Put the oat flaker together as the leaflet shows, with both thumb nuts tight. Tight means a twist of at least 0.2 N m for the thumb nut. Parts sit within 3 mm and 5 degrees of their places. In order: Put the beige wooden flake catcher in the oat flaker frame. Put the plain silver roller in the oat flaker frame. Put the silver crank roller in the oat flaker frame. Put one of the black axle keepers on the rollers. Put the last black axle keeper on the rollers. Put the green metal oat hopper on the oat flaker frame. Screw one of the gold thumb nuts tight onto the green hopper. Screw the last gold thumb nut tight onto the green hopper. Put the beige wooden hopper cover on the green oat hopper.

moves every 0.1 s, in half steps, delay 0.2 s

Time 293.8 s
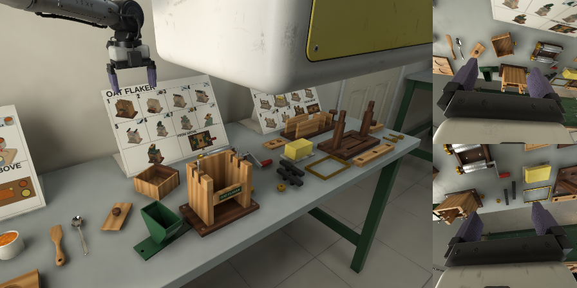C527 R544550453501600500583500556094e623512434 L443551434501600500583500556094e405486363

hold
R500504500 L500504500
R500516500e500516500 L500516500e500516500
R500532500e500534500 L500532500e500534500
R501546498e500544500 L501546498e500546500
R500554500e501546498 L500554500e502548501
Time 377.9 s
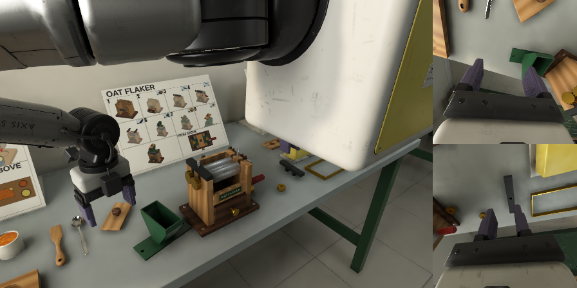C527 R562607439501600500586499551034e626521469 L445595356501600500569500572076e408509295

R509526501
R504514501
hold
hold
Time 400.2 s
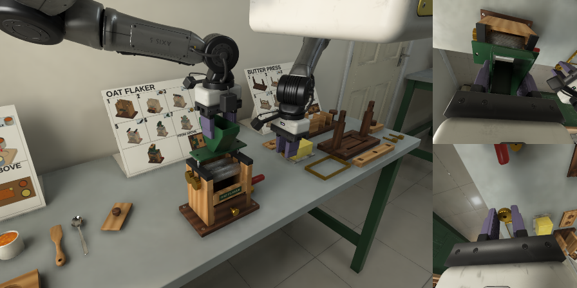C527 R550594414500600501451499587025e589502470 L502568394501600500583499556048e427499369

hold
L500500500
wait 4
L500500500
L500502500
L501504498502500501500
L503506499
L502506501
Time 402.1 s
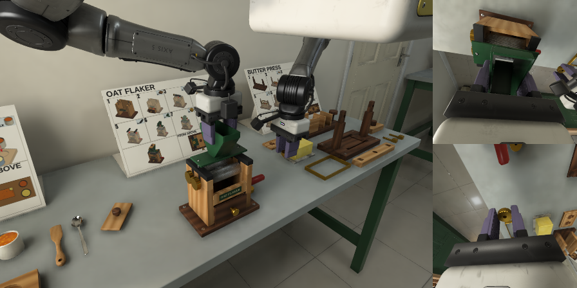C527 R550594414500600501451499587025e589502470 L502572393501600501583499556048e428502369

L500504500
L500506500
L500506500
L500506500
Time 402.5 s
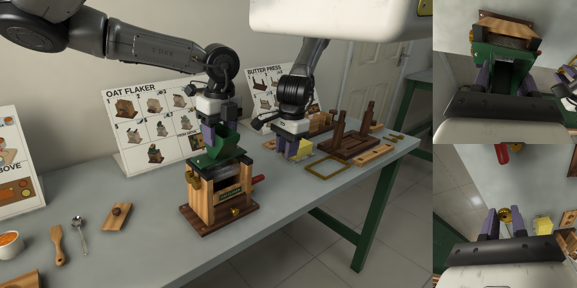C527 R550594414500600501451499587025e589502470 L502573393500600501583499556048e428502369

L500506500
L500504500
L500504500
L500498500
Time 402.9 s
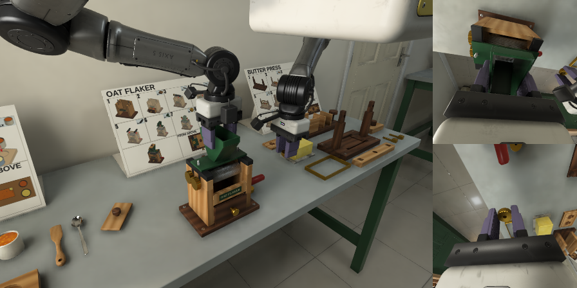C527 R550594414500600501451499587025e589502470 L502574393500600501583499556048e428503369

hold
hold
hold
hold
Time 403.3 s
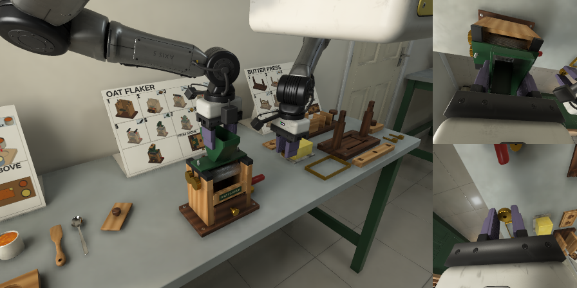C527 R550594414500600501451499587025e589502470 L502574393500600501583499556048e428503369

hold
L497500501
L497504501499500502518
hold
L500502500
hold
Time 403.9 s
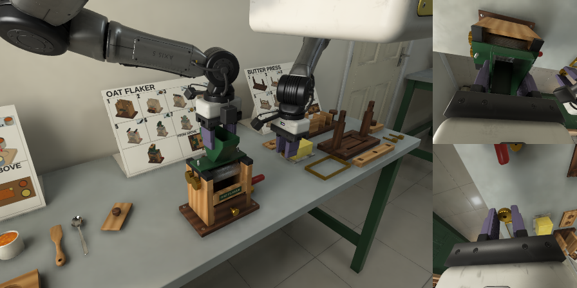C527 R550594414500600501451499587025e589502470 L502574393500600500583500556048e428503369

hold
hold
hold
hold
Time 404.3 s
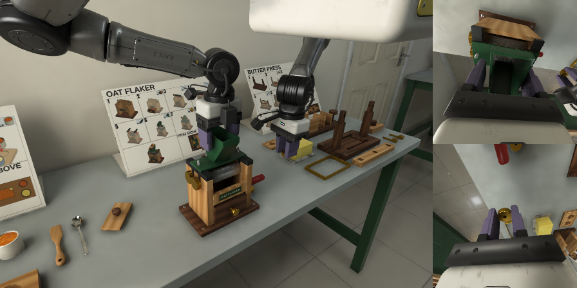C527 R550594414500600501451499587025e589502470 L502575393500600500583500556066e429503369

L500498500
L500494500
L500486500500500500504
L500472500
L498458499
L488446499500502500500
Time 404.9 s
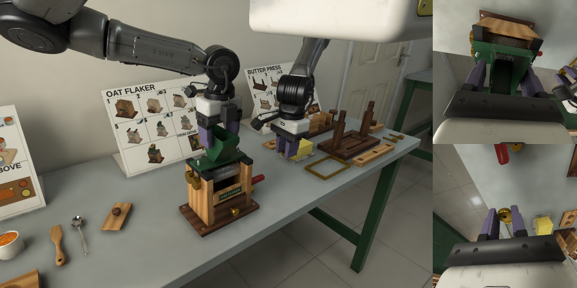C527 R550594414500600501451499587025e589502470 L502571393500600500583500556066e428501369

L473442497500506500496
L450464493500510500500
L433490489498514499494
L424502488498516499505
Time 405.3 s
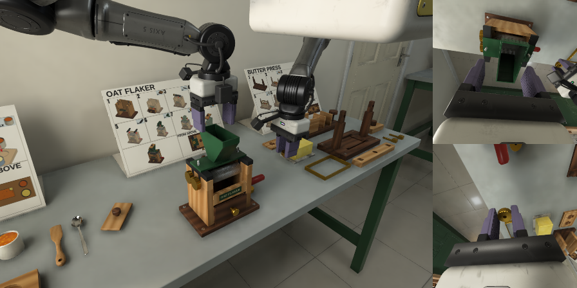C527 R550594415500600501451499587025e589502470 L496561393500600501585500552069e422493366

L423504490500516500500
L421504488500514500500
L422504487499514502496
L424504488499516502500
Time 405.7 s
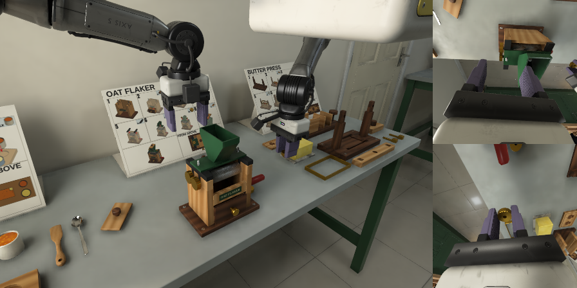C527 R550594414500600501451499587025e589502470 L481561390501600500590499543064e415488355

L426510489500516500493e479472445
L429524491500516500500
L435538493500516500500
L441548495500518500500
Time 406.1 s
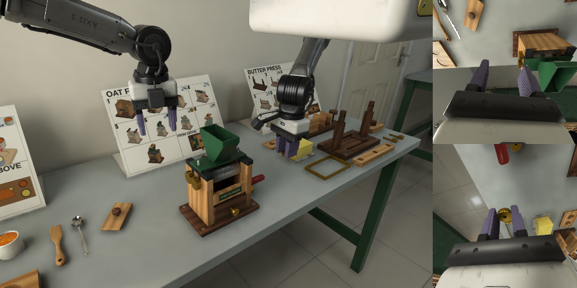C527 R550594414500600501451499587025e589502470 L463564388500600500595500531057e409481339

L441552495499518502495
L443554496499518502500
L446554495500518500500
L446554495502516501500
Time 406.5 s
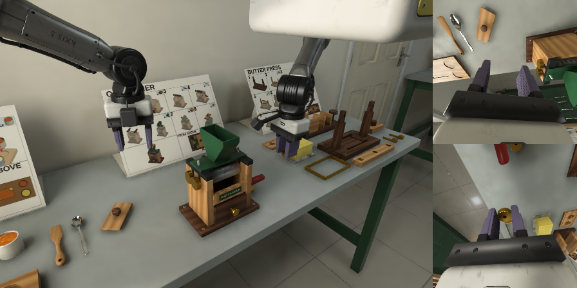C527 R550594414500600501451499587025e589502470 L450575387500600499598500518052e408484334

L446556495502516501495
L450558496500516500500
L456562497500516500500
L471568500500512500500
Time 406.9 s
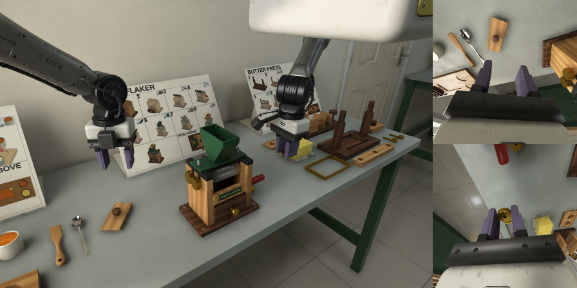C527 R550594414500600501451499587025e589502470 L439588385500600499600500505047e408488332

L484572502500508500497e514536526
L493564500502506501500
L496550499502504501500
L497532501500502500500
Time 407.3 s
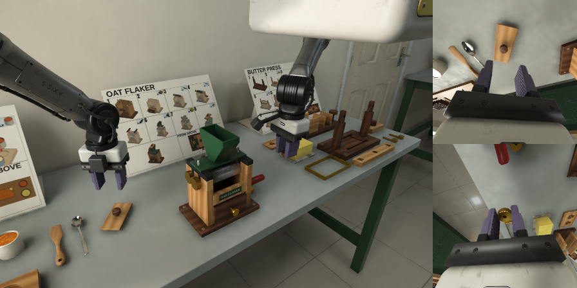C527 R550594415501600501451499587025e589502470 L434603386500600499600500498044e411495337

L499518502
L497508501
L498504499
hold
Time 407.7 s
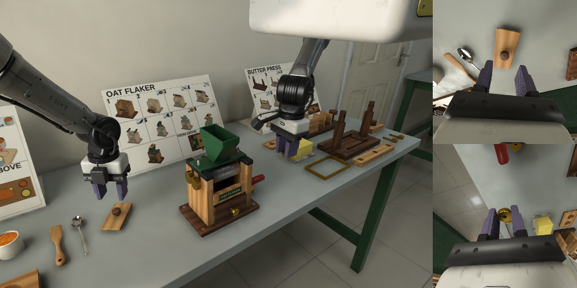C527 R550594414500600501451499587025e589502470 L434608385500600499600500497044e412498338

hold
R500494500
R497486501
R494472501500502500500
R491460499500504500500
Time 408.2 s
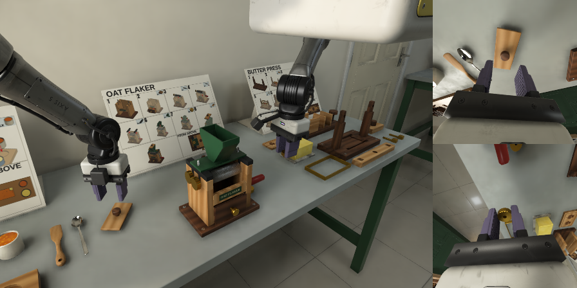C527 R550593414500600501451499587025e589501471 L434608385500600499600500497044e412498338

R489444498500504500500
R489432498500506500500
R488428499500506500500
R487428501500506500500
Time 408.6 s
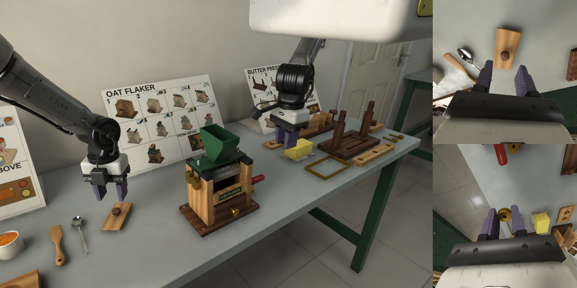C527 R548583414500600501453499589025e588495473 L434608385500600499600500497044e412498338

R486428500500506500500
R483430496500506500500
R473442487500508500500
R457458478500512500500
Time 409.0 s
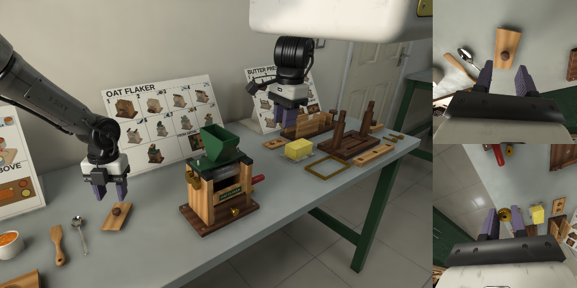C527 R546567414500600501458499591025e587485475 L434608385500600499600500497044e412498338

R443478470498514499500
R436492467500516500500
R434498466500516500500
R434498466500516500500
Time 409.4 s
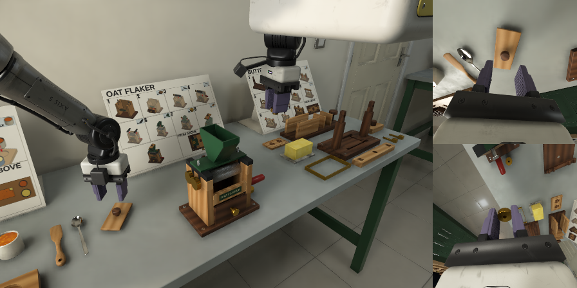C527 R536559409501600501466500594025e574485473 L434608386500600499600500497044e412498338

R434498466500516500500
R435500464499516502500
R435500464499516502500
R435498464500516500500
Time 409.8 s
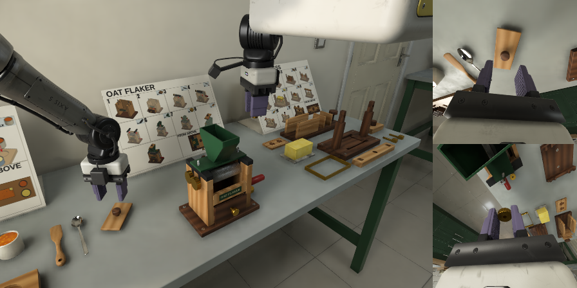C527 R521559401501600501478500598025e560489467 L434608386500600499600500497044e412498338

R435496464500516500500
R436496467502514501500
R436498467501514503500
R436500467499516502500
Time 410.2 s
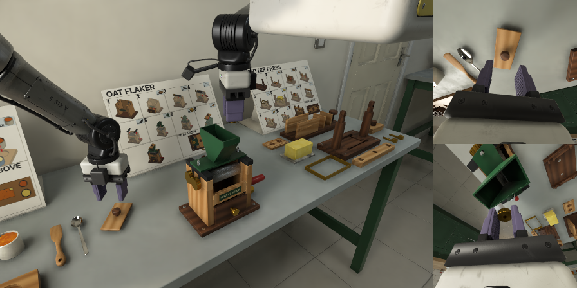C527 R509558394501600500489500599025e550491461 L434608385500600499600500497044e412498338

R438506466500518500500
R443516470500518500500
R463540480499512502500
R484560492499508502500
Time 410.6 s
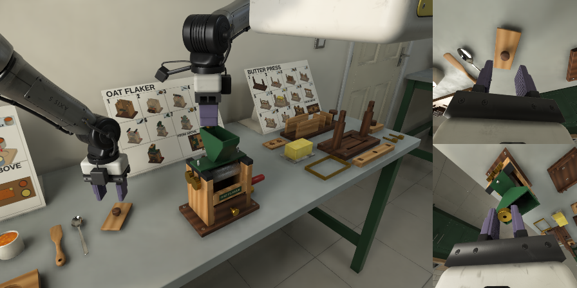C527 R493559386501600501502499600025e537495451 L434608386500600499600500497044e412498338

R497560501500506500500 L502500501
R502546501500504500500
R502530501
R501520503502502501500
